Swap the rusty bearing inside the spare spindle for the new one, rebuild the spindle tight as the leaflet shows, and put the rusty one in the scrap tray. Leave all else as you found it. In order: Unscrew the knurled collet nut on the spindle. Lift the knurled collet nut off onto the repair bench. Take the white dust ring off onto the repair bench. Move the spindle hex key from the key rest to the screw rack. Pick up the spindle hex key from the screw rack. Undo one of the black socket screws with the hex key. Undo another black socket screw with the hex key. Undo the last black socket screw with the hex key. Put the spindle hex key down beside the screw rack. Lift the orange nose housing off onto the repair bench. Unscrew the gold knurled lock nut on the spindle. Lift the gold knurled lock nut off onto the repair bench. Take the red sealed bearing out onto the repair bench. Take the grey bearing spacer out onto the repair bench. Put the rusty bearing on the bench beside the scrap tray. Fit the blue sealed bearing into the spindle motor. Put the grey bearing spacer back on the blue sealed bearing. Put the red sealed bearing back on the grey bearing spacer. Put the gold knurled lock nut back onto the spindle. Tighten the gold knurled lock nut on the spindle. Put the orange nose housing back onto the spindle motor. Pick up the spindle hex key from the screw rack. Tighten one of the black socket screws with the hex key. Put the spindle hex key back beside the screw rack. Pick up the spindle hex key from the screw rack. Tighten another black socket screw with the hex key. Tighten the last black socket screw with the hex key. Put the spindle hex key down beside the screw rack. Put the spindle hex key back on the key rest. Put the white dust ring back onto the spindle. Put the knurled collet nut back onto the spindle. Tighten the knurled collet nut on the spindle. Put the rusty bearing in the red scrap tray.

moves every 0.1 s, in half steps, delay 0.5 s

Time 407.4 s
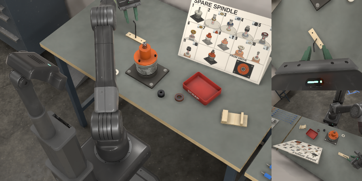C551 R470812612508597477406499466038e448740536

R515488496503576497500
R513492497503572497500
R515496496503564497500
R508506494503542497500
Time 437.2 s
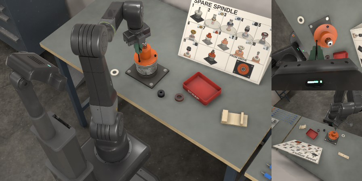C551 R480790535500600500586500552004e448694457

R497498503500382500500
R497500503500382500500
R497500503500380500500
R496500501500380500500
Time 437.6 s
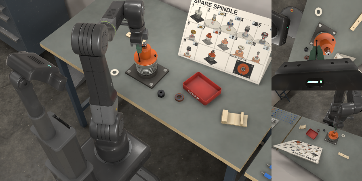C551 R480790536500600500504500600004e448694458

R497498500500382500500
R496498498500382500500
R496500498500382500500
R495500497500382500500
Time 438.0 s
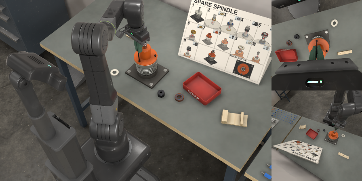C551 R480790537500600500433500575004e448694458

R496500495500382500500
R498498494500382500500
R499498496500380500500
R499500496500380500500
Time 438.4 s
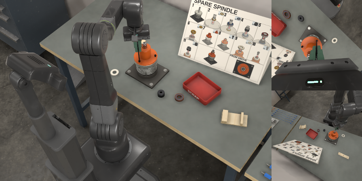C551 R479790537500600500401500485004e448694458

R499500493500382500500
R500500494502382499500
R502500496502390499500
R502500496500430500500
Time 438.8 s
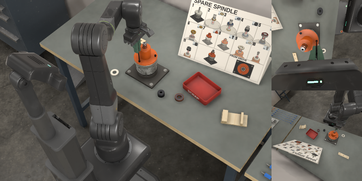C551 R478790536500600500449500414004e448694458

hold
R502498499500496500500
R500498500
R500500500
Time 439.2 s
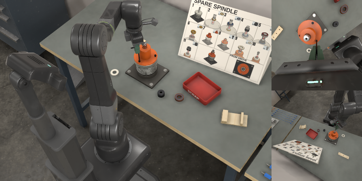C551 R478790535500600500534500406004e448694457

R500506500
R500512500500508500500
R501512502500548500500
R500506503500592500500
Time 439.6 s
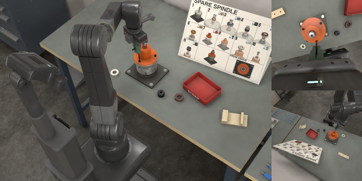C551 R478790535500600500561500421004e448694456

R500506503500614500500
R501506504500620500500
R501506504500620500500
R503506503500620500500
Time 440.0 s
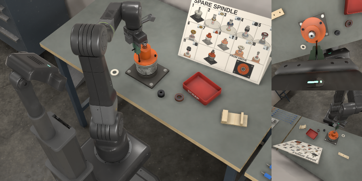C551 R478791535500600500560500420005e448694457

R503506503500620500500
R504506502500620500500
R506506500500620500500
R506506500500620500500
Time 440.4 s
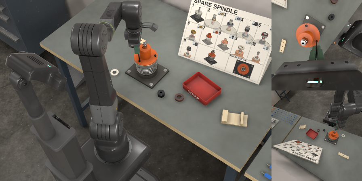C551 R478791536500600500477500403004e448694458

R506506500500620500500
R506506498500620500500
R506506498500620500500
R505506496500620500500
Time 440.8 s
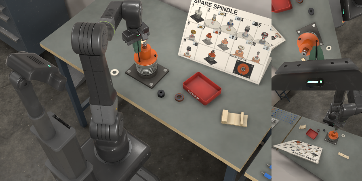C551 R478791537500600500416500446004e448694459

R503506495500620500500
R503506495500620500500
R502508493500620500500
R500508494499620498500
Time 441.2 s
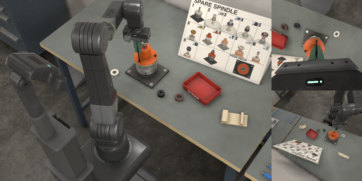C551 R480791537500600500409500541004e448694459

R500508494499620498500
R498508494500620500500
R498508494500620500500
R496508495500620500500
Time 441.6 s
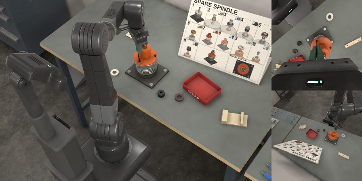C551 R480791536499600500474500597004e448694459

R495508497500620500500
R496508498500612500500
R497508500500572500500
R500508500498528501500
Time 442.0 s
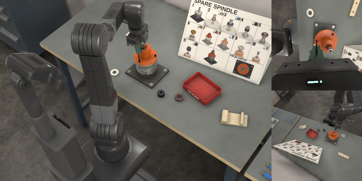C551 R480791535500600500558500581004e448694458

hold
hold
R499498498
R499488498500498500500
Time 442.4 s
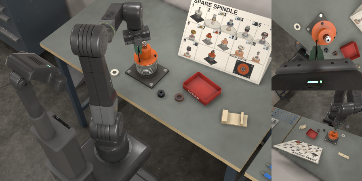C551 R479791535500600501598500520004e448694457

R502478499500490500500
R502476499500474500500
R503486500500438500500
R503496500500406500500
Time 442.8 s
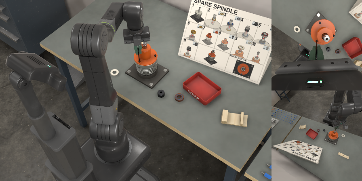C551 R479791535500600500600500508004e448694457

R504500502500390500500
R504500502500388500500
R503500503500388500500
R503500503500388500500
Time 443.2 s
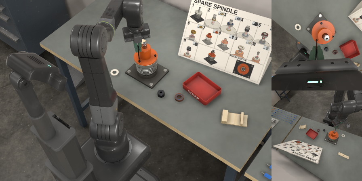C551 R479787535500600500597500523004e448694455

R501498504500386500500
R500498503498386501500
R497500503498386501500
R497500503500388500500
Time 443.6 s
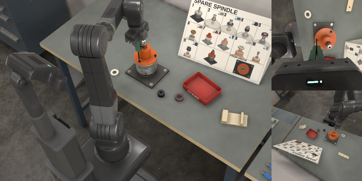C551 R480787535500600500551500586004e448694456

R497500503500388500500
R498500501500386500500
R498500501500386500500
R496498501500388500500
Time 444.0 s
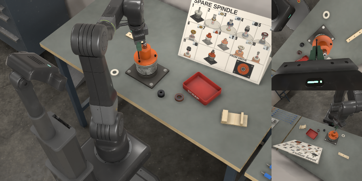C551 R480787536500600499469500595004e448694457

R494498500500388500500
R495500497500386500500
R496500495500386500500
R497500497500388500500
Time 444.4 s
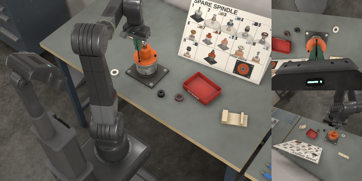C551 R480787537500600500408500540004e448694457

R497500497500388500500
R496500495500386500500
R498498494500386500500
R500498494500388500500
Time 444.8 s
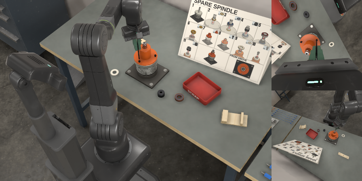C551 R479787537500600500409500459004e448694457

R500500494500388500500
R500500494500386500500
R503498495500386500500
R503498495500396500500
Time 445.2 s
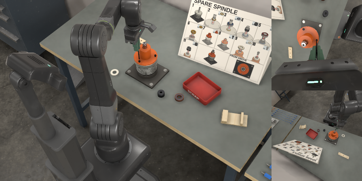C551 R478787536500600500470500405004e448694456

R502500496500434500500
hold
R500500500500496500500
hold
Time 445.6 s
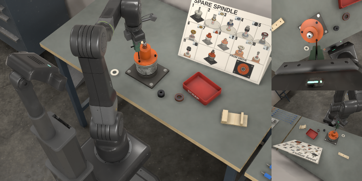C551 R478787535500600500551500414004e447694455

hold
R500512497
R500524497
R500520500500504500500
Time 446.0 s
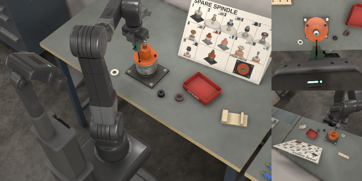C551 R478787535500600500581500441004e447694455

R500508500500514500500
R498504501500538500500
R498504501500562500500
R498506501500574500500
R500506503500576500500
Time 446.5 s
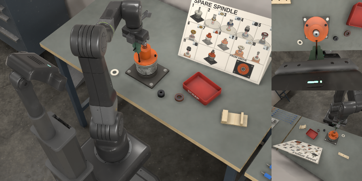C551 R478790535500600500581500441004e448694456

R500506503500576500500
R500506503500576500500
R500506503500576500500
R501506502500580500500
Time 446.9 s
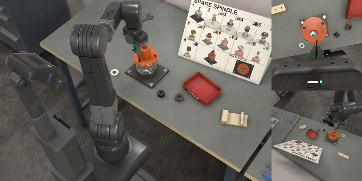C551 R478791535500600500568500427004e448694457

R503510503500592500500
R503512503500604500500
R503512503500612500500
R504512502500614500500
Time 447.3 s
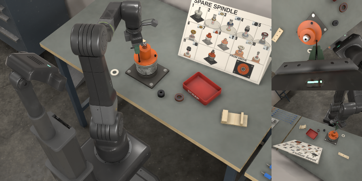C551 R478791536500600500512500401004e448694457

R504512502500612500500
R506512500500612500500
R506512500500614500500
R506512498500614500500
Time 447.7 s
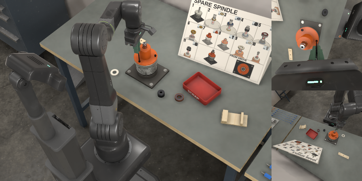C551 R478791536500600500457500410004e448694458

R506512498500612500500
R505512496500612500500
R505512496500614500500
R503512495500614500500
